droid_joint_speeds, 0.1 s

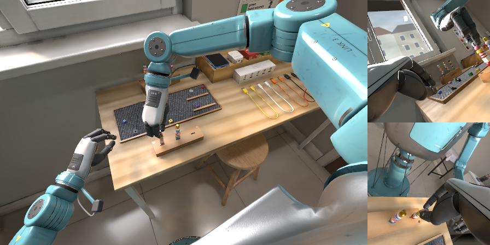R joints 100 34 -104 90 128 -71 -88, 447 -115 99, -1 0 -100, -68 74 0, 1, tips 15 34 124, 16 56 125, 6 43 71. L joints 22 29 -43 102 -35 1 74, 519 21 55, 50 -64 -59, -54 30 -79, 2, tips 15 -38 124, 21 -55 125, 4 -56 125. Torso joints 228. Base. Camera 166 -36 523, 52 -29 -80, -49 -87 0

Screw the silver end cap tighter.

[0.02, 0.21, -0.02, 0.25, -0.11, 0.39, 0.55, 0.99, 0.000, 0.000, 0.000, 0.000, 0.000, 0.000, 0.000, 0.000, 0.000, 0.00, 0.00, 0.00, 0.00, 0.00, 0.00, 0.00, 0.98, 0.000, 0.000, 0.000, 0.000, 0.000, 0.000, 0.000, 0.000, 0.000, 0.000, 0.000, 0.000, 0.00]
